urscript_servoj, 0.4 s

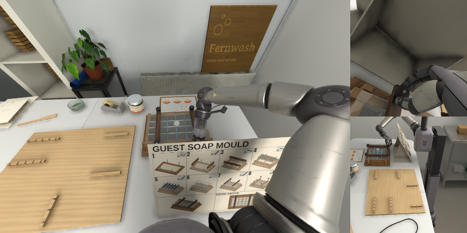R joints 132 38 35 102 152 83 51, 379 -140 99, 0 0 -100, -94 35 0, 18, tips 13 23 104, 19 54 106, 6 53 105, -8 36 47. Torso joints 841. Base. Head -6 49. Camera 129 -7 561, 66 -6 -75, -10 -100 0
servoj([2.3058, 0.6574, 0.6132, 1.7857, 2.6591, 1.4427, 0.8906])
rq_move(197)
set_thumb([0.013, 0.023, 0.104])
set_index([0.019, 0.054, 0.106])
set_middle([0.006, 0.053, 0.105])
set_ring([-0.008, 0.036, 0.047])
set_torso([0.841])
set_base([0.000, 0.000, 0.0000])
set_head([-0.0983, 0.8500])

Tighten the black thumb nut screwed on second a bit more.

servoj([2.3068, 0.6580, 0.6133, 1.7865, 2.6582, 1.4435, 0.8918])
rq_move(245)
set_thumb([0.020, 0.053, 0.092])
set_index([0.017, 0.037, 0.099])
set_middle([0.005, 0.038, 0.098])
set_ring([-0.008, 0.035, 0.048])
set_base([0.000, 0.000, -0.0002])
